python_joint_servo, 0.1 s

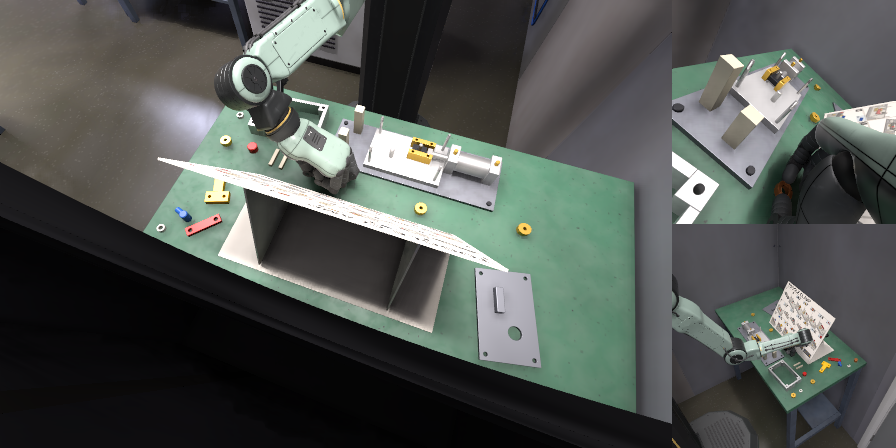R joints 15 22 70 38 -99 -104, 587 -5 818, 7 3 -100, -4 100 3, 6, tips 23 37 128, 24 72 130, 8 52 86, -13 49 75. Torso joints 713. Base. Camera 918 136 1405, -37 -14 -92, -33 94 -1
arm.servo_j([0.254, 0.390, 1.229, 0.672, -1.735, -1.814])
arm.gripper.move(0.006)
arm.move_thumb(0.023, 0.037, 0.128)
arm.move_index(0.024, 0.072, 0.130)
arm.move_middle(0.008, 0.052, 0.086)
arm.move_ring(-0.013, 0.049, 0.075)
torso.move(0.713)
base.move(0.000, 0.000, 0.000)

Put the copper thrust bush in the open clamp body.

arm.servo_j([0.254, 0.390, 1.235, 0.672, -1.739, -1.810])
arm.gripper.move(0.000)
arm.move_thumb(0.023, 0.041, 0.127)
arm.move_index(0.025, 0.068, 0.128)
arm.move_middle(0.008, 0.052, 0.082)
arm.move_ring(-0.013, 0.049, 0.072)
